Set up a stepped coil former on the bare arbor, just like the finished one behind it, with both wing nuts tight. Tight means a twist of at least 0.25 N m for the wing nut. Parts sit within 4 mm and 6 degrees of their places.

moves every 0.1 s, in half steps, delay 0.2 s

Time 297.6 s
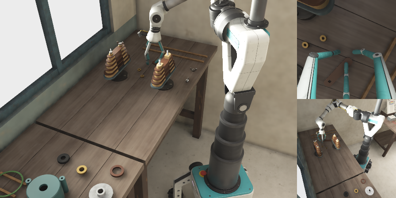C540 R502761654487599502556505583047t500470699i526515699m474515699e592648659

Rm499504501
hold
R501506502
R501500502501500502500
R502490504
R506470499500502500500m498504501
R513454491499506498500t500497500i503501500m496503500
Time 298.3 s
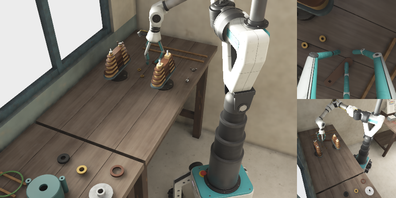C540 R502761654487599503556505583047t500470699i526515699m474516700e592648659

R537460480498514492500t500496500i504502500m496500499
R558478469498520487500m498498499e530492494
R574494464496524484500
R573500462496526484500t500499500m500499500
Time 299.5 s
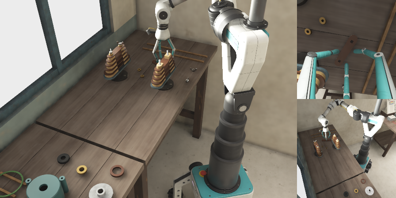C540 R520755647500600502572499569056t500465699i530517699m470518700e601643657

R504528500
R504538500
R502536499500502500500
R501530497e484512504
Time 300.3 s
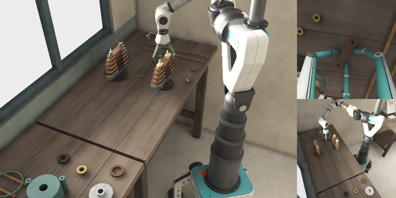C540 R520763647500600502573499568056t500465699i530517699m470518700e598645658

Rt500503500i498499500m502498500
Rt500508500i493496500m507495500
Rt500512500i490494500m510494500
Rt500512500i490494500m510494500
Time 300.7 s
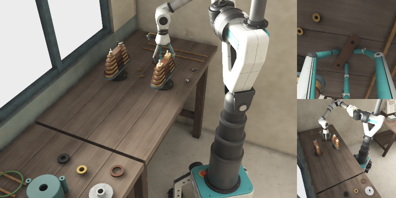C540 R520763647500600502573499568054t500467699i529517699m471517699e598645658

Rt500502500i499499500m501499500
R502504499t500505498i496496498m504496498
Rt500506497i495495497m505495497
R502502499t500509498i493494498m508494498
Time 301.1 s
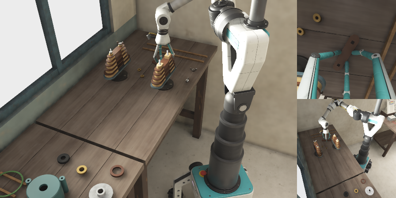C540 R520763647500600502573499568041t500472700i522515700m478515700e598645658

hold
R504502498m504495499
R504502498
R504502498
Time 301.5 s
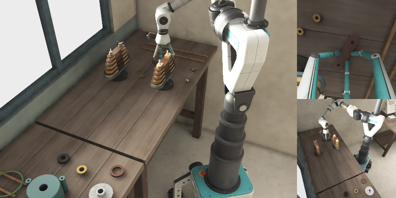C540 R520762647500600502573499568031t500477699i518513698m483513698e598645658

R503500496
R503496496
R502492499
R502486499
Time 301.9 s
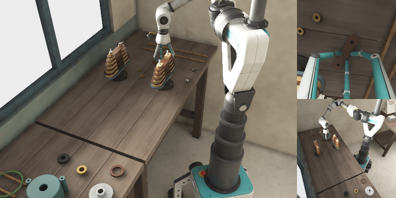C540 R521762647500600502573499568031t500476699i517512698m483512698e599645658

R503482496
R503476496
R501474497
R500474500
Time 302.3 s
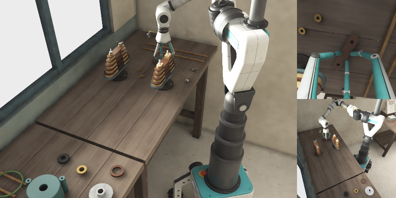C540 R521760647500600502573499568030t500476699i517512698m483512698e600644658

R500476500
hold
R501494497
hold
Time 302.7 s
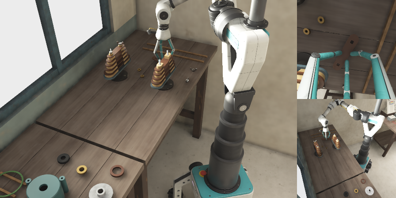C540 R521755647500600502573499568030t500476699i517512698m483512698e602643657

R501500497
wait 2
R503500501500502500500
R507500510500506500500
R518500527500516500500
R528500544500526500500e528502493
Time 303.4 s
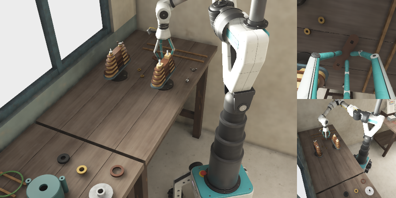C540 R521754647500600502574499568030t500476699i517512698m483512698e602643657

R538500559502536499500e538502490
R543502568502542499500
R546502575500546500500
R546500575500546500500
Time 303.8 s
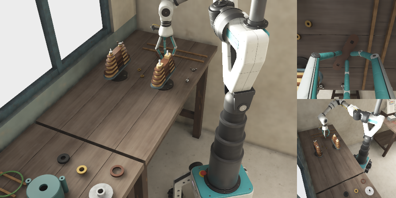C540 R526754656501600502584498554030t500476699i517512698m483512698e607643656

R548500574501546502500
R547500573503546501500e529504490
R548502574502546499500
R546502571502544499500
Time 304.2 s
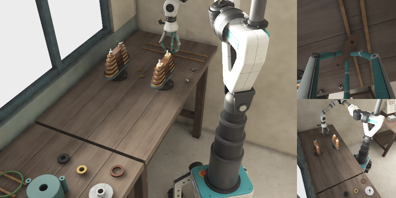C540 R534754671501600501596499528030t500476699i517512698m483512698e613641654

R540506563502538499500
R530510548500528500500
R519514529500518500500
R507518514
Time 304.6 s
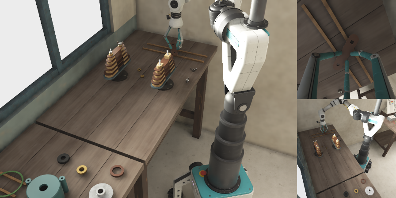C540 R542755683502600501600498502030t500476699i517512698m483512698e617642653

R500518504
R499516498
R499512498
R499508498
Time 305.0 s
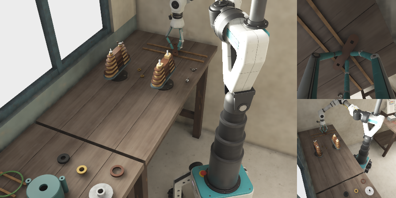C540 R544758687502600501600498496030t500476699i517512698m483512698e617643653

Rt500501499i502499500m498499500
Rt500494500i509503501m491503501
Rt500489501i514506502m486506502
Rt500489501i512506501m488506501
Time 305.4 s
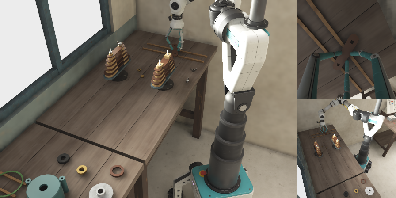C540 R543759687502600501600498496031t500476699i518512698m482512698e616643653

hold
Rm498501500
hold
hold
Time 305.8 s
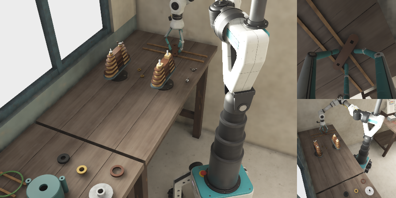C540 R544759687502600501600498496059t500464700i531518699m469518699e616643653

hold
R499508498e493514504
R497514499e491516504
R497514499e491514504
R497510499e493510504
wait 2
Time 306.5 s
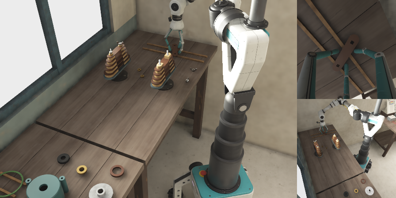C540 R543761687502600501600498496059t500464700i531518699m469518699e616644653

hold
Rt500506500i495497500m505497500
Rt500511500i491495500m510495500
Rt500504499i496497499m504498499
Rt500504499i495497499m505497499
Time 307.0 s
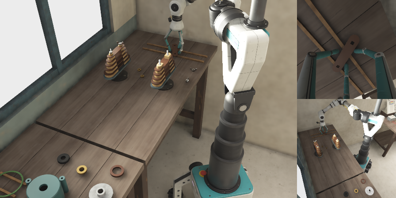C540 R543762687502600501600498496057t500465700i530518699m470517699e616645654

R501500497t500506499i495496499m505496499
Rm504496499
Ri497497500
Rt500505499
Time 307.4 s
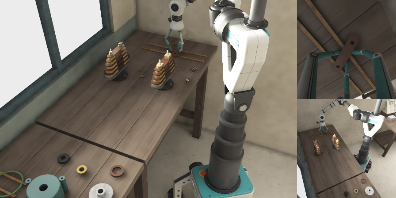C540 R543762687502600501600498496043t500471699i524514699m477515699e616645654

R501496497m502496500
R501488497i498496499m501495500
R501478497
R498470496
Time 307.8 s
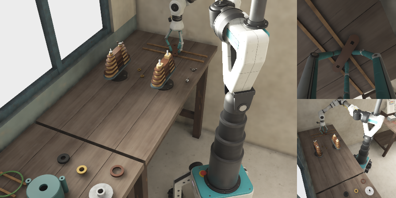C540 R543761687502600501600498496043t500471700i523515699m477515699e616645654

R498464496
R498458496i500496500
R500464496
R500478496
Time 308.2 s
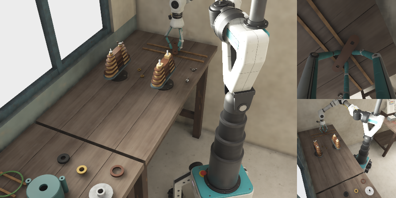C540 R543757687502600501600498496043t500471700i523514699m476514699e617643653

R499492498
hold
hold
hold
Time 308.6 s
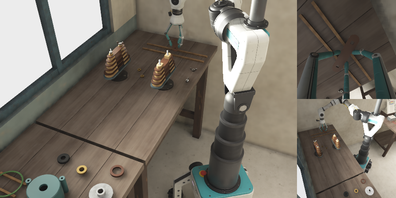C540 R543752687502600501600498496043t500471700i523514699m477514699e618641652

R499492489500502500500
R498480479500504500500e505498497
R494452447500508500500e520488490
R488422417500510500500
